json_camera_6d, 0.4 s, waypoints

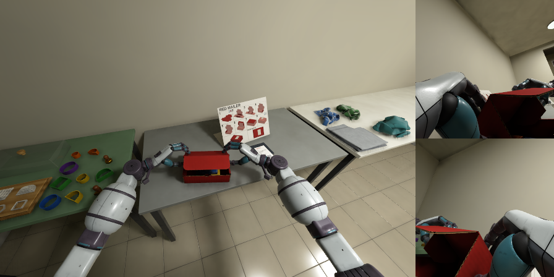R 112 99 777, -81 28 52, -39 -91 -12, 47, tips 22 24 153, 29 91 154, 6 92 154. L -127 105 768, 79 24 56, -35 93 10, 47, tips 21 -24 152, 30 -92 154, 6 -92 155. Base. Head 0 42. Camera 1517, 0 -74 -67
{"right": {"position": [0.112, 0.099, 0.777], "rotation": [-0.437, 0.304, -0.846, -0.393, -0.911, -0.124], "gripper": 0.047, "thumb": [0.022, 0.024, 0.153], "index": [0.029, 0.091, 0.154], "middle": [0.006, 0.092, 0.154]}, "left": {"position": [-0.127, 0.105, 0.768], "rotation": [0.498, 0.279, -0.821, -0.353, 0.930, 0.102], "gripper": 0.047, "thumb": [0.021, -0.024, 0.152], "index": [0.030, -0.092, 0.154], "middle": [0.006, -0.092, 0.155]}, "base": [0.000, 0.000, 0.000], "head": [-0.002, 0.735]}

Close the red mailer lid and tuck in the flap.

{"right": {"position": [0.112, 0.109, 0.779], "rotation": [-0.434, 0.361, -0.825, -0.388, -0.902, -0.190], "gripper": 0.045, "thumb": [0.022, 0.024, 0.153], "index": [0.030, 0.090, 0.155], "middle": [0.006, 0.091, 0.154]}, "left": {"position": [-0.129, 0.113, 0.771], "rotation": [0.498, 0.335, -0.800, -0.351, 0.921, 0.168], "gripper": 0.045, "thumb": [0.022, -0.025, 0.153], "index": [0.030, -0.090, 0.154], "middle": [0.006, -0.092, 0.155]}, "base": [0.000, 0.000, 0.000], "head": [-0.006, 0.735]}
